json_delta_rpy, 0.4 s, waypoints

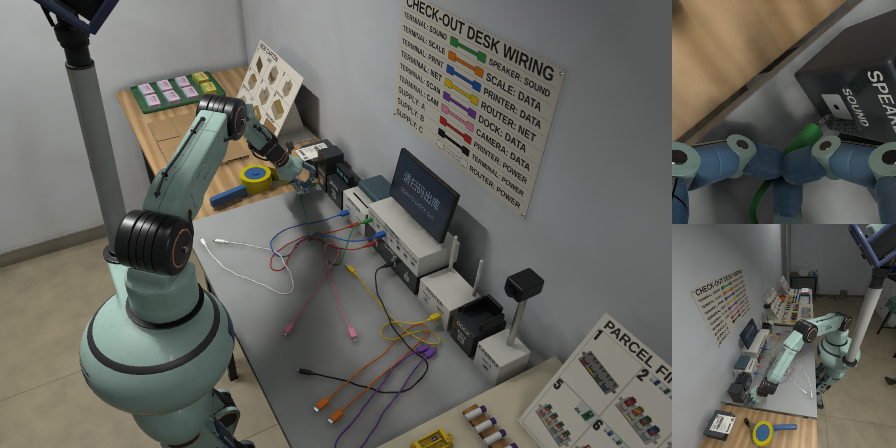R 548 468 29, 55 -4 -83, 36 -89 28, 1, tips 0 -8 133, 6 4 130, -7 7 134. Base. Camera -78 -919 1112, 36 68 -63, 88 -47 0

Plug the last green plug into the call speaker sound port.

{"arm": {"position": {"x": 8.9, "y": 0.9, "z": 0.0}, "rotation": {"roll": 0.0, "pitch": -0.3, "yaw": -0.2}, "grip": 0.00, "thumb": {"thumb_x": 0.0, "thumb_y": 6.1, "thumb_z": -4.1}, "index": {"index_x": -3.1, "index_y": -2.0, "index_z": -2.1}, "middle": {"middle_x": 7.0, "middle_y": -7.0, "middle_z": -6.0}}, "base": {"forward": 0.1, "left": 0.0, "turn_left": 0.0}}
